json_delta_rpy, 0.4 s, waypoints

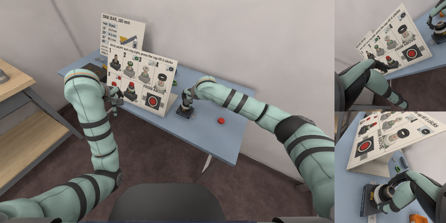R 547 -103 946, -1 0 -100, 94 35 -1, 52, tips 13 7 104, 17 71 105, 3 72 105. L 432 193 1064, 0 0 -100, -100 0 0, 81, tips 13 10 103, 18 -89 104, 3 -90 105. Base. Head 0 50. Camera 90 -1 1464, 61 0 -79, 0 -100 0

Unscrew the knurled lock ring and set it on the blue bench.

{"right": {"position": {"x": 2.3, "y": 0.1, "z": 1.0}, "rotation": {"roll": 0.1, "pitch": -0.4, "yaw": -45.1}, "grip": 0.64, "thumb": {"thumb_x": 0.0, "thumb_y": 0.3, "thumb_z": 0.0}, "middle": {"middle_x": 0.0, "middle_y": 0.6, "middle_z": 0.0}}, "left": {"position": {"x": 0.0, "y": 0.1, "z": -0.1}, "rotation": {"roll": 0.0, "pitch": -0.1, "yaw": 0.0}}}
